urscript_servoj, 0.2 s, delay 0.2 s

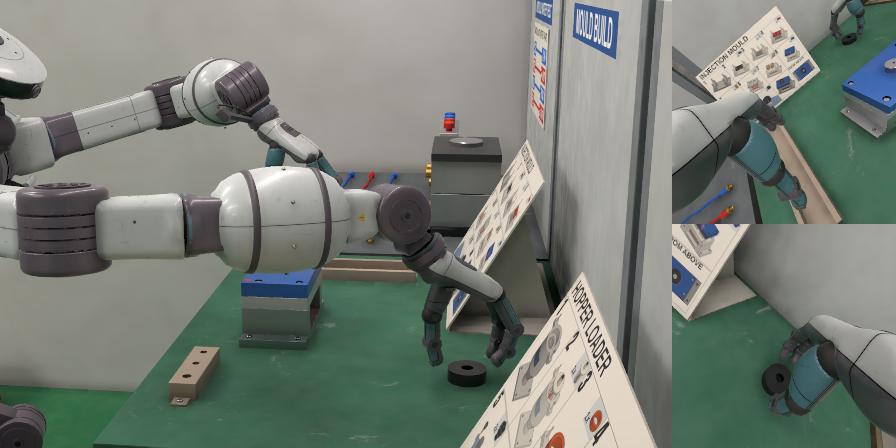R joints -40 123 77 69 89 -53 14, 955 -517 844, -1 0 -100, 100 1 -1, 69, tips 21 13 153, 34 103 154, 9 103 154. L joints 139 39 -84 112 73 -75 51, 751 10 956, 1 0 -100, -91 42 -1, 118, tips 22 11 153, 34 -127 155, 9 -127 155. Torso joints 221. Camera 598 -1798 1381, 12 96 -25, 99 -13 -1
servoj([-0.6972, 2.1534, 1.3390, 1.2030, 1.5457, -0.9171, 0.2459]) # right
rq_move(107) # right
set_thumb([0.021, 0.013, 0.153]) # right
set_index([0.034, 0.103, 0.154]) # right
set_middle([0.009, 0.103, 0.154]) # right
servoj([2.4310, 0.6835, -1.4581, 1.9523, 1.2805, -1.3008, 0.8878]) # left
rq_move(2) # left
set_thumb([0.022, 0.011, 0.153]) # left
set_index([0.034, -0.127, 0.155]) # left
set_middle([0.009, -0.127, 0.155]) # left
set_torso([0.221])

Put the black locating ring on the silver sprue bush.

servoj([-0.7130, 2.1513, 1.3332, 1.2038, 1.5508, -0.8930, 0.2478]) # right
set_thumb([0.021, 0.014, 0.153]) # right
set_index([0.033, -0.126, 0.155]) # left
